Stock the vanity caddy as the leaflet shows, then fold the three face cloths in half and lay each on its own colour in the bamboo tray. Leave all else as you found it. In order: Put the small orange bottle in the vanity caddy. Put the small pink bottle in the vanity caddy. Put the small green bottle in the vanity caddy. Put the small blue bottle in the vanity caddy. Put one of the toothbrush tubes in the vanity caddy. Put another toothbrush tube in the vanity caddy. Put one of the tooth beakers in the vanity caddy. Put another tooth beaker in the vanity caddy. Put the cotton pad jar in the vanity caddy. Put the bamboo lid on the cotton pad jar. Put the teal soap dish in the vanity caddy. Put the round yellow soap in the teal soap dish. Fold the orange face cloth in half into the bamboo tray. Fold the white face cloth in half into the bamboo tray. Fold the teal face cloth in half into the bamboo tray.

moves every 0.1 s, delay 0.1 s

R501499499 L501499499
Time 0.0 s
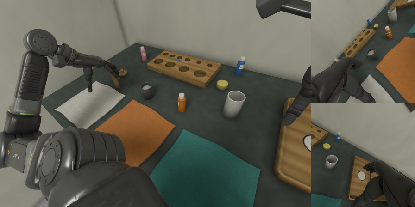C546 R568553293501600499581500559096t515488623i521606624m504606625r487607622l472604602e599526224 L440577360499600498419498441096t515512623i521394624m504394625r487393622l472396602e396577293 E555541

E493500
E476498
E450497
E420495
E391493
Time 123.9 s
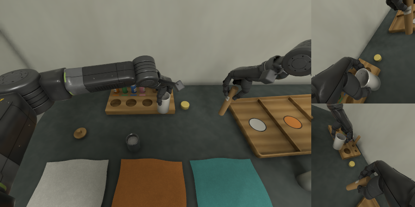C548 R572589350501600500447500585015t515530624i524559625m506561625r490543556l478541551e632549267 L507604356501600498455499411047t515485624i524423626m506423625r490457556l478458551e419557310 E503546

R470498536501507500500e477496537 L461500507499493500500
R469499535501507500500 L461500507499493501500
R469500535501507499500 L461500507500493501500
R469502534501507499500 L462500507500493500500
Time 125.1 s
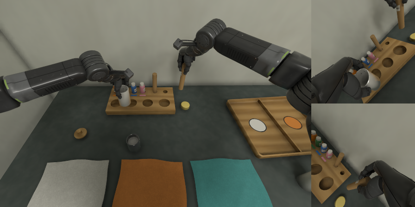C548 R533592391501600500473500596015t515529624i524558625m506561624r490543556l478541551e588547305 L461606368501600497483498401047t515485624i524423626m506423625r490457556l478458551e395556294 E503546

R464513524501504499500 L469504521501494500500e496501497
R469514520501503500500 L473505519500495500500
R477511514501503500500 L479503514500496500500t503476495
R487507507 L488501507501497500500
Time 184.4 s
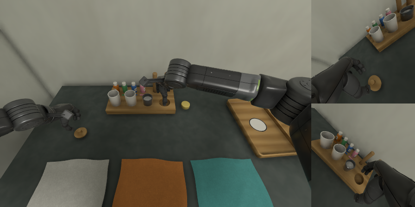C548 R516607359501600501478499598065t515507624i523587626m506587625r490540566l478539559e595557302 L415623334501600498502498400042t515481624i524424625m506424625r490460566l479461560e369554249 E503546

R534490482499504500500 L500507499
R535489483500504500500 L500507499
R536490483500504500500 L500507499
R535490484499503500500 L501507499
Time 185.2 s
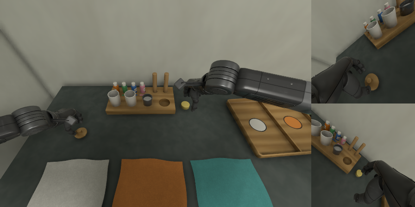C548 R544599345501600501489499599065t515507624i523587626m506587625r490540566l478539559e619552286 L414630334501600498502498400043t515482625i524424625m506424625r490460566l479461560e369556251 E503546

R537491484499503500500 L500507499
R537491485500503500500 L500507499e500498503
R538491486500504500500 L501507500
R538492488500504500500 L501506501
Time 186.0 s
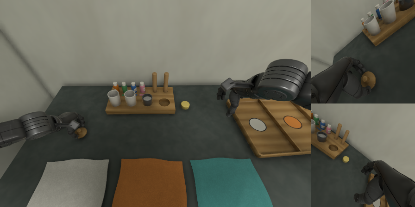C548 R571593336501600500499500600065t515507624i523587626m506587625r490540566l478539559e634550264 L414636334501600498502498400043t515482625i524424625m506424625r490460566l479461560e369556253 E503546

hold
hold
hold
hold
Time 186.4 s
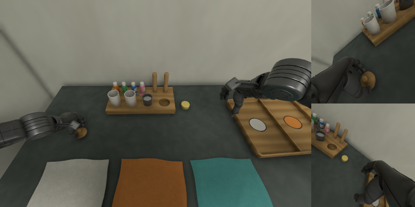C548 R572593335501600500498500600065t515507624i523587626m506587625r490540566l478539559e635550263 L414636334501600498502498400043t515482625i524424625m506424625r490460566l479461560e369556253 E503546

hold
R500500500 L501498499
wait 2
R500499500
hold
Lt500496499i500502500m500502500
Lt500494499i500504500m500505500
Lt500494500
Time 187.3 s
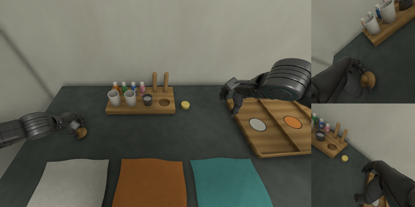C548 R572593336501600500498500600065t515507624i523587626m506587625r490540566l478539559e634550264 L414636334501600498502498400043t515482624i524424625m506424625r490460566l479461560e369556253 E503546

Li500504500m500504500
Lt500498500i500504500m500504500
Lt500497500m500504500
Lt500496500i500504500m500504500
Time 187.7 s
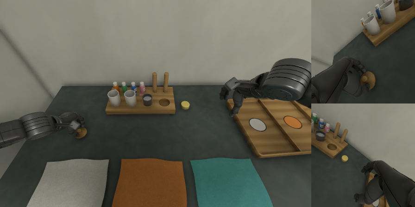C548 R572593336501600500498500600065t515507624i523587626m506587625r490540566l478539559e634550264 L414636334501600498502498400030t515476624i524430625m506430625r490460566l479461560e369556253 E503546

Li500504500m500504500
Lt500496500m500504500
Lt500496500i500504500m500504500
Lt500496500i500504500m500504500
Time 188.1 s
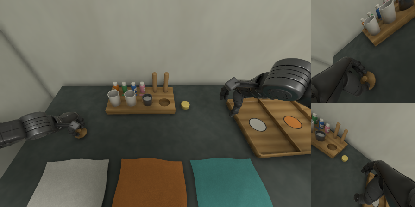C548 R572593336501600500498500600065t515507624i523587626m506587625r490540566l478539559e634550264 L414636334501600498502498400021t515471624i524434625m506435625r490460566l479461560e369556253 E503546

Lt500496500m500504500
Lt500496500i500504500m500504500
Lt500496500i500504500m500504500
Lt500496500i500504500m500505500
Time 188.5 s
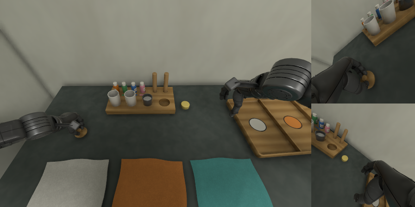C548 R572593336501600500498500600065t515507624i523587626m506587625r490540566l478539559e634550264 L414636334501600498502498400013t515467624i524438625m506440625r490460566l479461560e369556253 E503546

Lt500499500i499500500m501500500
Lt500494498i499502499m500502499r500500499l500500499
Lt501488496i499504498m500504497r500500497l500500497
Lt501485495i499507498m499506497l501500497
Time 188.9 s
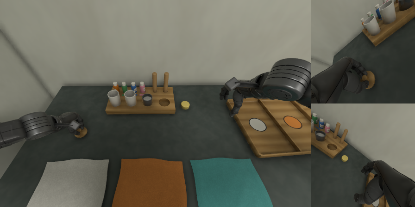C548 R572593336501600500498500600065t515507624i523587626m506587625r490540566l478539559e634550264 L414636334501600498502498400010t515466624i523439625m506441625r490460565l478461559e369556253 E503546

Lr500500497
Li499508498m500506498r500500497l501499498
Ll500500498
Lr500500497l500500498
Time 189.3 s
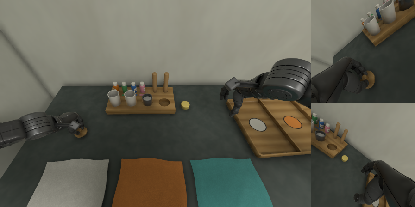C548 R572593336501600500498500600065t515507624i523587626m506587625r490540566l478539559e634550264 L414636334501600498502498400009t515465624i524440625m506442625r490460561l479460555e369556253 E503546

L500498500r500500497l500500498
L500491499
L500481499r500499497l500499498
L500470500
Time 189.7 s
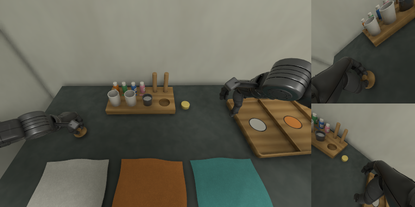C548 R572593336501600500498500600065t515507624i523587626m506587625r490540566l478539559e634550264 L414632334501600498502498400009t515465624i524440625m507442625r490460558l479460553e369555252 E503546

L502464501500501500500
L511463504500503500500m499506497r500499499l500499499
L520467507500504500500
L529475509500503500500
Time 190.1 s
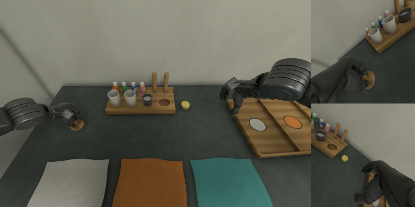C548 R572593336501600500498500600065t515507624i523587626m506587625r490540566l478539559e634550264 L418619335501600498499498400009t515465624i524440625m506442625r490458557l478459552e369553251 E503546

L533480510500503500500r499499499
L535485510500503500500
L534487511500503500500
L536488512500503500500
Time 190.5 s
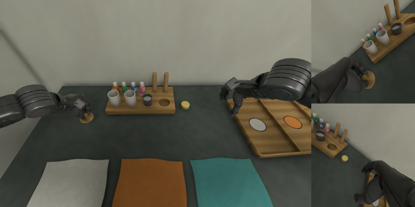C548 R572593336501600500499500600065t515507624i523587626m506587625r490540566l478539559e634550264 L432612340501600498495498400009t515465624i524440625m506442625r490458556l478458551e372555262 E503546

L536489512500503500500e515501533
L537493512500503500500e517501534
Re500497500 L537495512500503500500e519502534
L538496512e521504533
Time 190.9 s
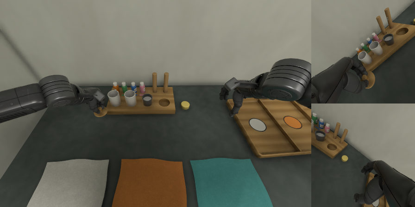C548 R572593335501600500498500600065t515507624i523587626m506587625r490540566l478539559e634549264 L447609345501600498491498400009t515465624i524440625m506442625r490458556l478458551e379555276 E503546

L539494511500502500500e523503532
L538495511500503500500e525502530
L538495511501503500500e526502529
L537495512501503499500e527502528
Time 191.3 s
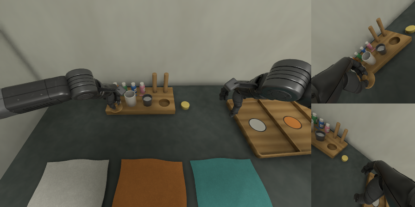C548 R572594336501600500499500600065t515507624i523587626m506587625r490540566l478539559e634549264 L463608350501600498487498401009t515465624i524440625m506442625r490458556l478458551e389557289 E503546

L537497512e528502527
L536497515500503500500
L535497519501503500500
L531499523501503500500
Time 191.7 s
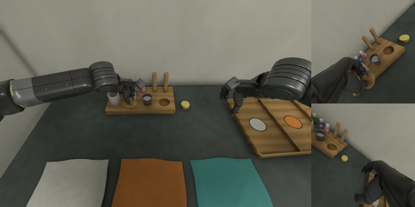C548 R572593335501600500499500600065t515507624i523587626m506587625r490540566l478539559e634549263 L478606357501600498483498401009t515465624i524440625m506442625r490458556l478458551e401557300 E503546

L526500527501503501500
L521501531501503502500
R499499499 L519504534501502502500
L517508533501502502500
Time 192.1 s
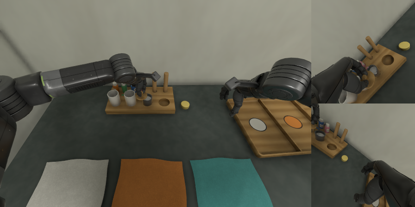C548 R571593335501600500499500600065t515507624i523587626m506587625r490540566l478539559e634549263 L487607369499600498480498402009t515465624i524440625m506442625r490458556l478458551e413558307 E503546

L515511529501503502500i498508497m500504498l500500499e529502511
L510514517501502503500e520502507
L504514506502501503500
L500511499
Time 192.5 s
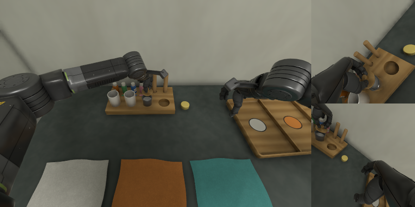C548 R571593335501600500498500600065t515507624i523587626m506587625r490540566l478539559e634549263 L492613377494600499477498403009t515465624i524440625m506442625r490458556l478458551e422559310 E503546

hold
hold
hold
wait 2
L498499499
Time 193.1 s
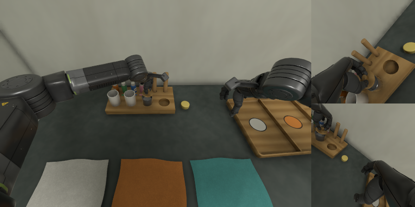C548 R571593335501600500498500600065t515507624i523587626m506587625r490540566l478539559e634549263 L492614378494600500477498403009t515465624i524440625m506442625r490457556l478458551e422560310 E503546

hold
hold
hold
L498499498
L497500496
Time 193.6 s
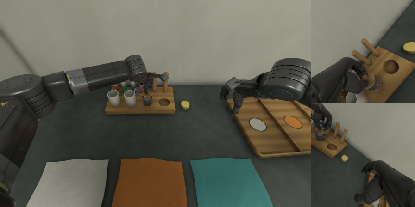C548 R571593335501600500498500600065t515507624i523587626m506587625r490540566l478539559e634549263 L492614377494600500477498403009t515465624i524440625m506442625r490457556l478458551e422560310 E503546

L496502495501500501500
L496504495
L497505497
L498505498
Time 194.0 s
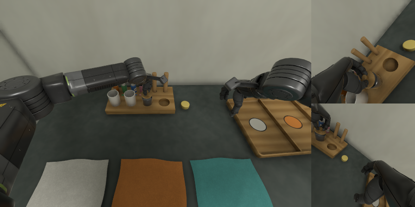C548 R571593335501600500498500600065t515507624i523587626m506587625r490540566l478539559e634549263 L490616376493600501477499403009t515465624i524440625m506442625r490457556l478458551e421561309 E503546

L499504498
L499503499
L499501499501500500500
hold
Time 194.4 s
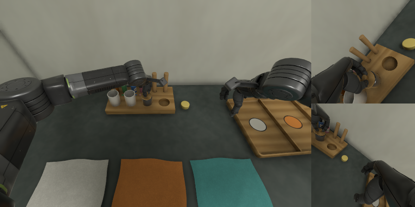C548 R571593335501600500498500600065t515507624i523587626m506587625r490540566l478539559e634549263 L490618376493600501477499403009t515465624i524440625m506442625r490457556l478458551e420562309 E503546

hold
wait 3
L500499499
L501499499
L501499499
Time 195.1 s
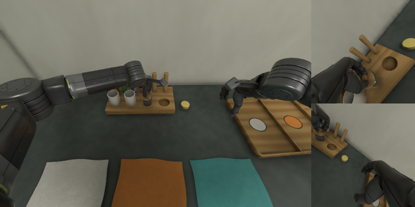C548 R571593335501600500498500600065t515507624i523587626m506587625r490540566l478539559e634549263 L491618376493600501477500403009t515465624i524440625m506442625r490457556l478458551e421562309 E503546

L501499499
hold
L500500499
L499501499
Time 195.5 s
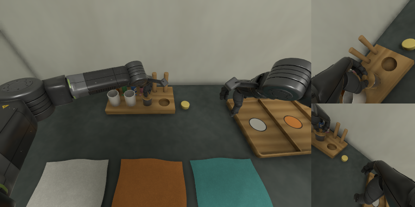C548 R571593335501600500498500600065t515507624i523587626m506587625r490540566l478539559e634549263 L491618376493600501477500403009t515465624i524440625m506442625r490457556l478458551e421562309 E503546

L500501499
L499501499t502488496i498509497m500504499r500499500
hold
hold
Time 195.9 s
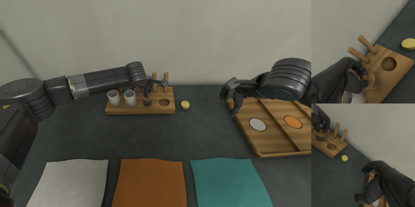C548 R571593335501600500498500600065t515507624i523587626m506587625r490540566l478539559e634549263 L491618376493600501477500403009t515465624i523440625m506442625r490457556l478458551e421562309 E503546

hold
L498499499500500499500
L498499499499500498500
L497500500499500496500
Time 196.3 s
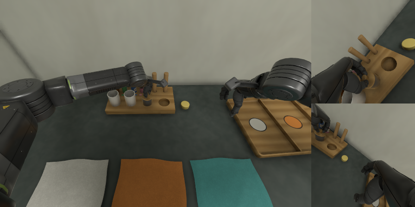C548 R571593335501600500498500600065t515507624i523587626m506587625r490540566l478539559e634549263 L491619376494600501477499403009t515465624i523439625m506442625r490457556l478458551e421563309 E503546

L497500500499500495500
L497500499499500496500
L497500499499500496500
hold
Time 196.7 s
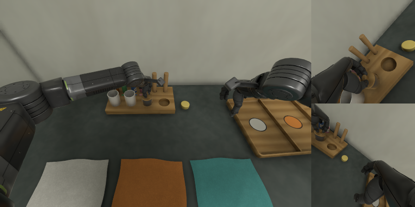C548 R571593335501600500498500600065t515507624i523587626m506587625r490540566l478539559e634549263 L491619376500600499477499403009t516465624i523439625m506442625r490457556l478458551e418564308 E503546

L499501499
L499502499
hold
hold
Lt500494498i499505498m500502499
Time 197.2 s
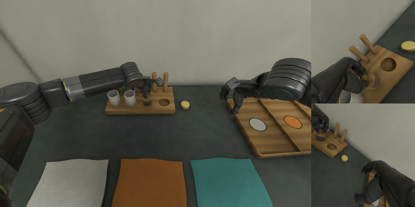C548 R571593336501600500498500600065t515507624i523587626m506587625r490540566l478539559e634549263 L490619376501600499477500403010t515466624i524439625m506443625r490457556l478458551e418564308 E503546

Lt499500500i500501500m500501500
Lt500501500i500499500m500499500
Lt500501500i500498500m500498500
Lt500502500i500498500m500497500
Lt500503500i500497500m500496500
Lt500510500i500491500m500489500r500502503l501501503
Lt500518500i500487500m500485500r500501503l500501503
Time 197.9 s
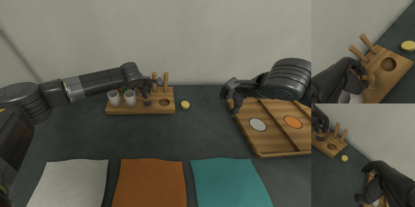C548 R571593335501600500498500600065t515507624i523587626m506587625r490540566l478539559e634549263 L490620376501600499477499403018t515468624i524435625m506437625r490457557l478459551e418564308 E503546

Lt500519500i500490500r500502506l501502506
Lt500516500i500493500l500501503
Lt500503500m501498500
Lt500497500r500500502l500500502
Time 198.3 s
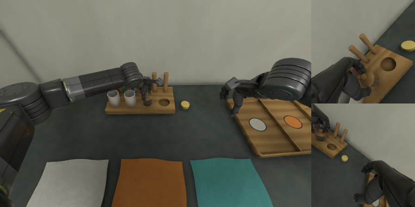C548 R571593335501600500498500600065t515507624i523587626m506587625r490540566l478539559e634549263 L490620376501600499477499403048t515487624i524424625m506425625r490459562l478460556e418564308 E503546

Lt500494500r500500502
Li500501500r500500502
Li500502500m500500501r500500502l501500502
hold
hold
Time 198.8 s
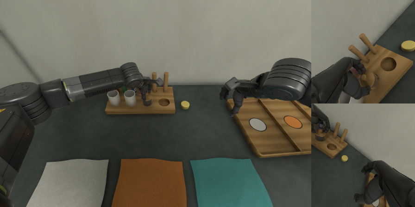C548 R571593335501600500498500600065t515507624i523587626m506587625r490540566l478539559e634549263 L490620376501600499477500403041t515482624i524425625m506425625r490459565l479461559e418564308 E503546

R499490499 L499489499r500501501
R500480499501499500500 L499478499
R501468499501497500500 L499463499e498480502
R502462498500497500500 L500456499e499476503
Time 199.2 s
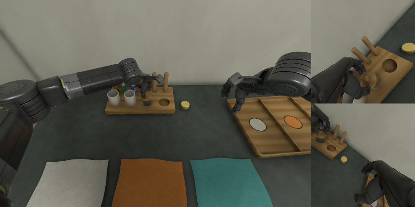C548 R572587335501600501497499600065t515507624i523587626m506587625r490540566l478539559e634547262 L490613376501600499477499403041t515482624i524425625m506425626r490460566l479461559e417561308 E503546

R502458498500497500500 L501452504499500500500e503475504
R502459498500496500500 L501457510e509479505
R502458500500496500500 L499464522
R502459501500497500500 L496474531
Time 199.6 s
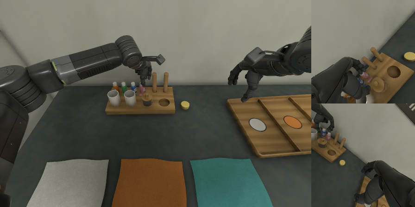C548 R573570336501600501492499600065t515507624i523587626m506587625r490540566l478539559e634542263 L491595381501600498477499403041t515482624i524425625m506425626r490460566l479461559e420552310 E503546

R501468500500497500500 L494486530
R501477500 L495491523
R500487499 L497495512
L498498503
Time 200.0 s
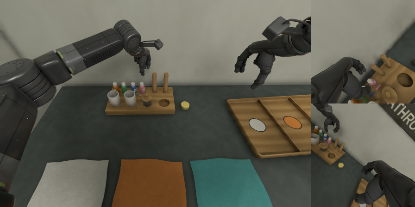C548 R574560336501600501489499599065t515507624i523587626m506587625r490540566l478539559e633539264 L489592391501600498477498403041t515481624i524425625m506425626r490460566l479461559e426550312 E503546

hold
hold
hold
hold
R498499499
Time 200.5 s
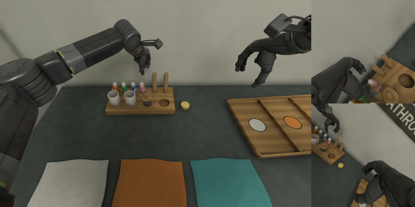C548 R574560336501600501489499599065t515507624i523587626m506587625r490540566l478539559e633539264 L489592391501600498477498403041t515482624i524425625m506425626r490460566l479461559e426551312 E503546

R497499498
hold
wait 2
B500498500
B499491498
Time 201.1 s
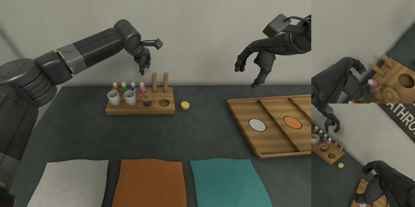C548 R574560336501600501489499599065t515507624i523587626m506587625r490540566l478539559e633539264 L489592391501600498477498403041t515482624i524425625m506425626r490460566l479461559e426551312 E503546

B497480496
R503499498500500500500 B496469494
B495460493
B494453491
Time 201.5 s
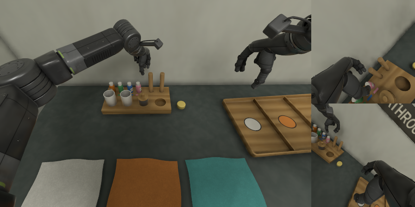C548 R574560335501600501489499599065t515507624i523587626m506587625r490540566l478539559e637539263 L490592391501600498477498403041t515481624i524425625m506425626r490460566l479461559e430550312 E503546

B493446490
B493442489
B493440488
B492439488
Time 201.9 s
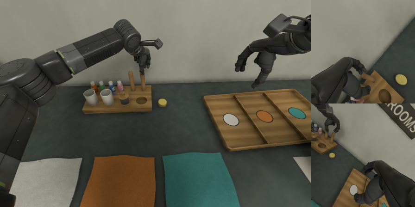C548 R574560336501600501489499599065t515507624i523587626m506587625r490540566l478539559e636539263 L489592391501600498477498403041t515481624i524425625m506425626r490460566l479461559e430551312 E503546

B492440489
B493444490
B494450490
B494457491
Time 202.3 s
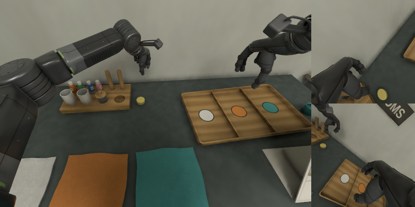C548 R573560336501600501489499599065t515507624i523587626m506587625r490540566l478539559e634539264 L489592391501600498477498403041t515481624i524425625m506425626r490460566l479461559e428551312 E503546

B495466493
B497476496
B499486498
B501493497
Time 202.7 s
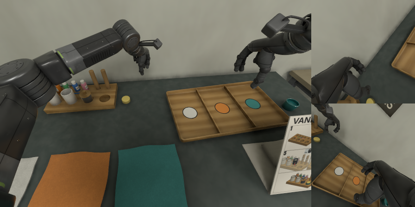C548 R573560336501600501489499599065t515507624i523587626m506587625r490540566l478539559e632539265 L488592391501600498477498403041t515481624i524425625m506425626r490460566l479461559e425551312 E503546

B504492491
B508484480
B513474469
B518464458
